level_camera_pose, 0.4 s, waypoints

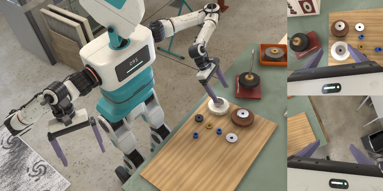R -345 827 520, 11 94 -32, -95 0 -32, 128. L 226 1054 957, 42 86 -28, -57 1 -82, 104. Camera 1166, -11 72 68, 99 15 0
R414707380511594468405500468128 L556763489542586472443501418104

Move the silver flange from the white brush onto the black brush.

L552770485540587470440500420088
